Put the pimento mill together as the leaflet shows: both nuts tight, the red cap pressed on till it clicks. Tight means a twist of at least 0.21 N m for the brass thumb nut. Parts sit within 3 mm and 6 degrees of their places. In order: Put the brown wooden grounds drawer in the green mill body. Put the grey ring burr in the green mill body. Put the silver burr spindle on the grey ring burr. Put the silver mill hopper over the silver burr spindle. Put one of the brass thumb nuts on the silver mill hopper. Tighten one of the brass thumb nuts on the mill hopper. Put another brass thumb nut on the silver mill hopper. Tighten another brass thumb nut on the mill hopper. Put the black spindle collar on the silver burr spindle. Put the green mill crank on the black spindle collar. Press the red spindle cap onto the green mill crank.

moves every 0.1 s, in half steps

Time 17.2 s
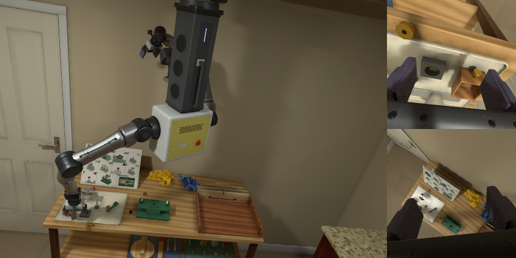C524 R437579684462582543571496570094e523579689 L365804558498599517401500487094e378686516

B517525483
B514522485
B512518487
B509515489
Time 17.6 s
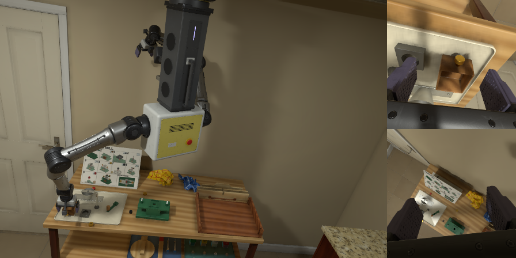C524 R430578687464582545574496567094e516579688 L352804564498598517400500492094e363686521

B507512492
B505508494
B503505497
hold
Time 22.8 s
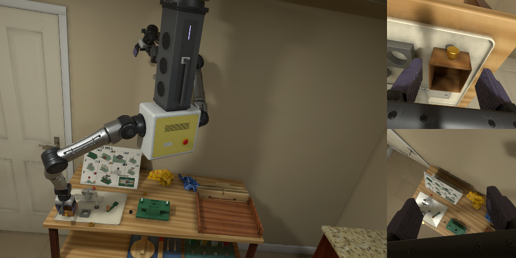C524 R427579688464582546575496566094e513579687 L349808568499599517400500495083e359690525

hold
L499512506500498500500
L497528516
L501536518
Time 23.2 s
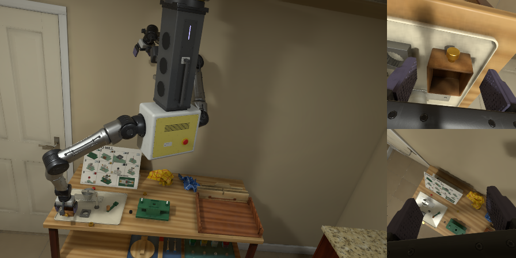C524 R427579688464582546575496566094e513579687 L348812570499599517400500495094e359693526

L500536512
L498534502
L500532502
L500528500
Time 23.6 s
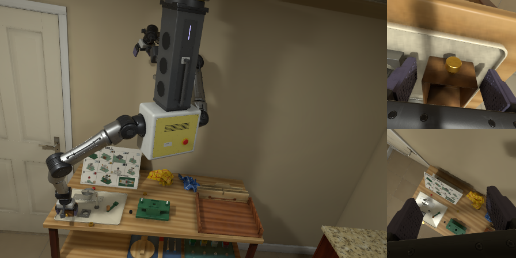C524 R427579688464582546575496566094e513579687 L348818571499599517400500495094e361699529

L500524500
L498514500
hold
L500500500
L500500500500500500460
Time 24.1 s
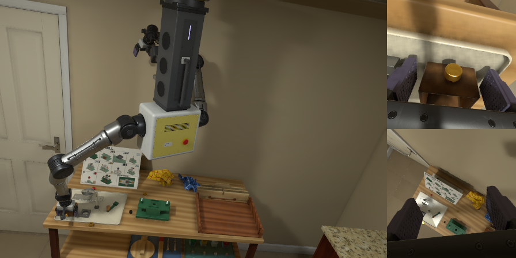C524 R427579688464582546575496566094e513579687 L348821571499599517400500495094e362702531

L500500500500500500460
L500500500500500500460
hold
L500500500500500500460
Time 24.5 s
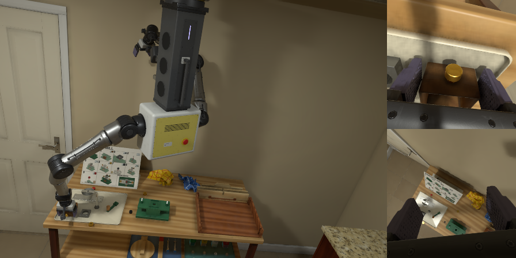C524 R427579688464582546575496566094e513579687 L348821571499599517400500495076e362702531

L500500500500500500460
L500500500500500500490
L500500500500500500490
L500498500500500500490
L500482500
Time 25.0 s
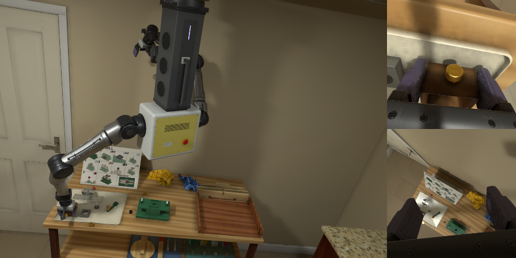C524 R427579688464582546575496566094e513579687 L348821571499599517400500495071e362702531

L498462500
L498454500
L500458500
L502474500
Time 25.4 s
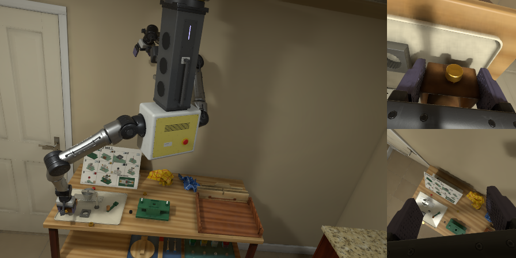C524 R427579688464582546575496566094e513579687 L348812571499599517400500495071e360695527

hold
hold
L500500500
L500498500
L521490498
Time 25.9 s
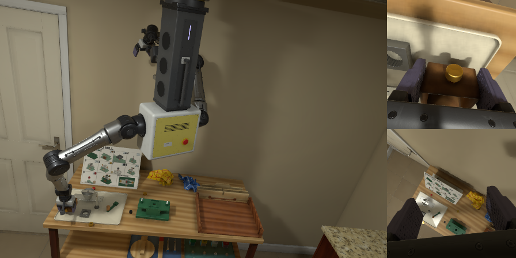C524 R427579688464582546575496566094e513579687 L348812571499599517400500495071e360694527

L545480496500506500500
L574472494500518502500
L593464493497534506500
L603460491495550507500
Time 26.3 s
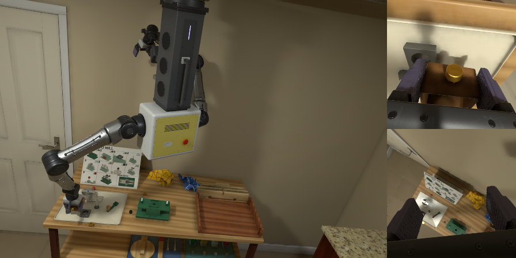C524 R427579688464582546575496566094e513579687 L362806570499599516400498507071e361690522

L603458493494564509500
L603458493492572509500
L603458491490576508500
L605460495493574507500
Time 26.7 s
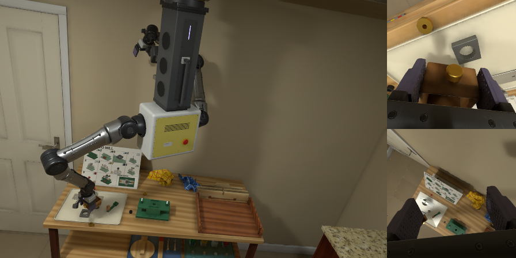C524 R427579688464582546575496566094e513579687 L383797569499599510416494554071e361687519

L604462497493574507500
L607464506491576504500
L605466516491576502500
L603472525491576502500
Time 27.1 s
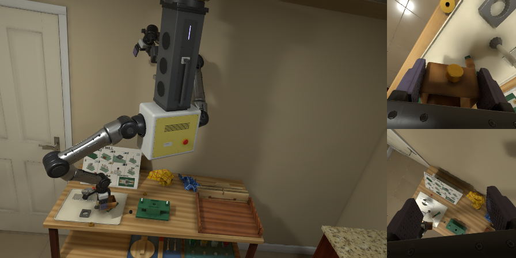C524 R427579688464582546575496566094e513579687 L405790570500600505456496590071e363693520

L604478534491574502500
L601484547492574500500
L595486556492576499500e530588569
L590492564492576499500e533588586
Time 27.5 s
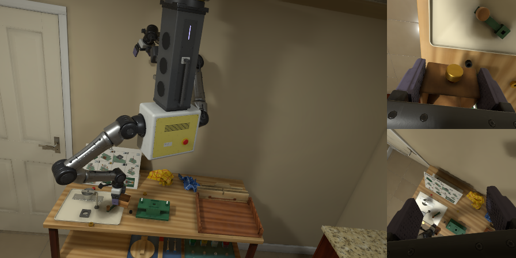C524 R427579688464582546575496566094e513579687 L425786579500600499509501600071e369709530

L587496569492576499500
L584498573491574496500
L582498574491574494500
L582500574491574492500
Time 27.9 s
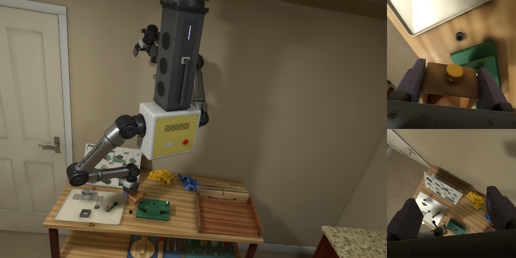C524 R427579688464582546575496566094e513579687 L442785594500600493559506581071e377726551

L582500574491576492500
L583498577491576492500
L582498574494574491500
L582500572494568491500
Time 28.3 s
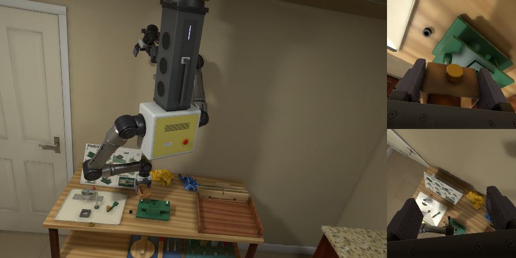C524 R427579688465582546575496566094e513579687 L459785610500599487592505538071e387733578

L580498574494562491500
L577498569494548491500
L566498561495530493500
L549500544498516498500
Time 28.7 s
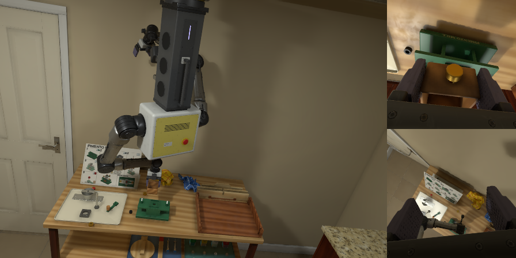C524 R427579688464582546575496566094e513579687 L475785624500599483600500504071e400734599

L535498533
L517500515
L507498507500500498500
hold
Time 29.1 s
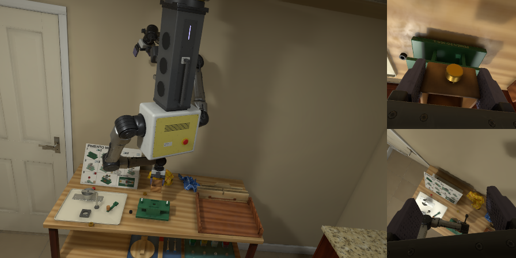C524 R427579688464582546575496566094e513579687 L479785629500599483600500501071e405734603

hold
L506526511500502500500
L512556525500508500500
L513586527500512500500
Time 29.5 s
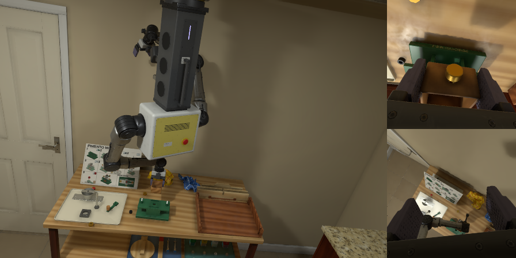C524 R427579688464582546575496566094e513579687 L480791631500599483600500498071e407735605

L508598520500514500500e542510504
L504598509500512500500e540512495
L503584505502510500500
L500564502
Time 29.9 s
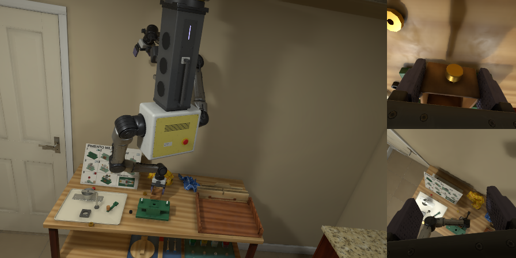C524 R427579688464582546575496566094e513579687 L482810634498598483599500490071e415736605

L500544500
L500524498
L500512498
L501506496
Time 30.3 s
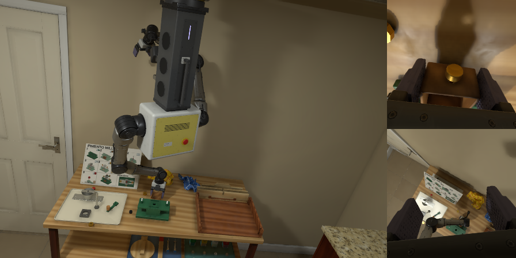C524 R427579688464582546575496566094e513579687 L482817634498599483599500489071e418737604

L499502494
L500500490
L500500488
L502500490
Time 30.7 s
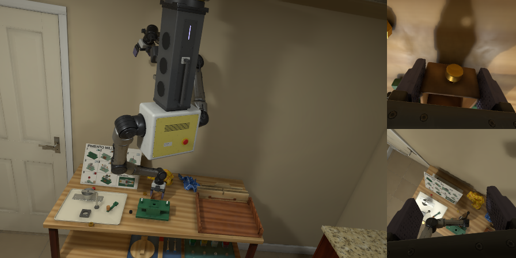C524 R427579688464582546575496566094e513579687 L482817632498599483599500489071e418738603

L501500492
L503500493
L503500494500498500500
L501500496500494500500
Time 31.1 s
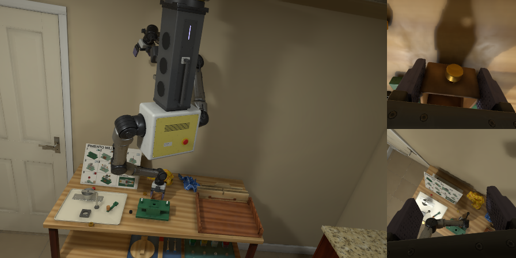C524 R427579688464582546575496566094e513579687 L482817631498599483599500489071e418738603

L495500495500490500500
L493500495500488500500
L493500493500488500500
L493500495500488500500
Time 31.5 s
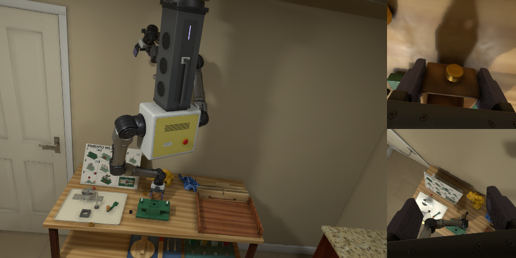C524 R427579688464582546575496566094e513579687 L481817630499599483600500497071e416738601

L493500493500490500500
hold
hold
hold
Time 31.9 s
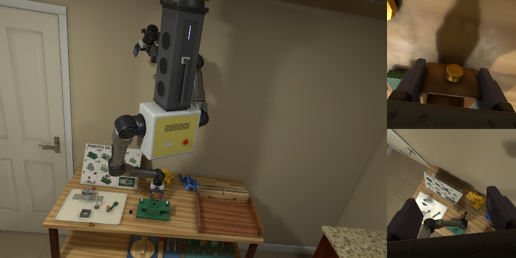C524 R427579688464582546575496566094e513579687 L480817629500599483600500501071e415739599

L499498484
L498498467
L499500453
L500500457
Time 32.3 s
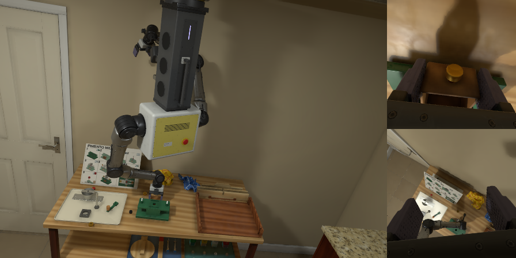C524 R427579688464582546575496566094e513579687 L480817622500599483600500501071e413739596

L499500463
L499500471500500500514
L499500484500500500509
hold
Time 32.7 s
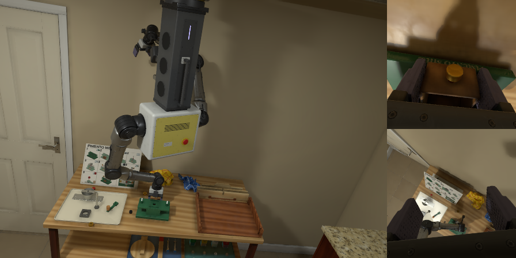C524 R427579688464582546575496566094e513579687 L480817617500599483600500501071e412740592

hold
hold
hold
L500500502
L501500516
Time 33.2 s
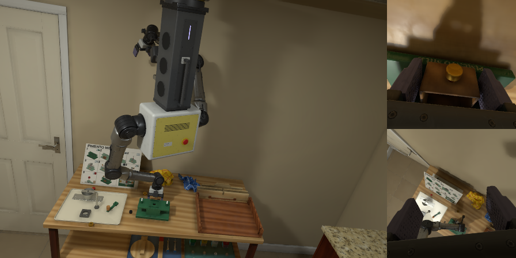C524 R427579688464582546575496566094e513579687 L480817617500599483600500501080e412740593

L500498533
L501498537
L499500526
L499500514
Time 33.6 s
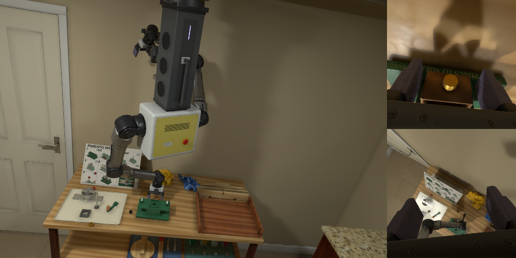C524 R427579688464582546575496566094e513579687 L480816623500599483600500501080e413739596

hold
hold
L500500500500500500466
hold
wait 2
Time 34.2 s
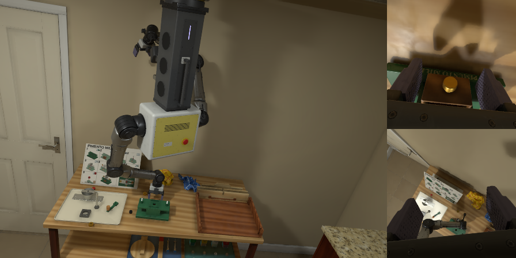C524 R427579688464582546575496566094e513579687 L480816624500599483600500501079e413739597

hold
hold
hold
hold
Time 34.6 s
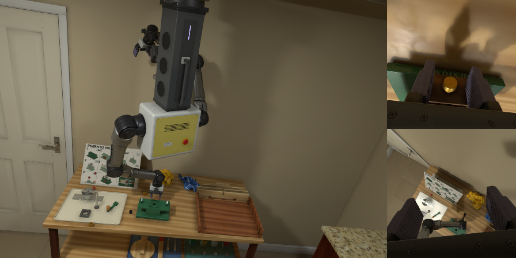C524 R427579688464582546575496566094e513579687 L480816624500599483600500501046e413739597

L501500496
L501500484
L500500469
L498500465
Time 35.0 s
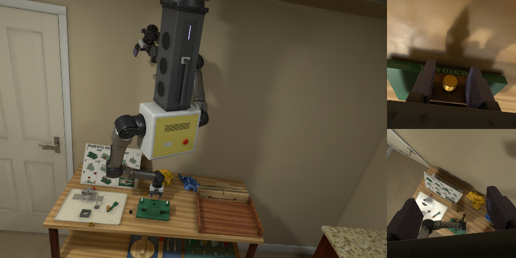C524 R427579688464582546575496566094e513579687 L480816621500599483600500501046e413740595

L500500467
L500500476
L501500482
L500500492
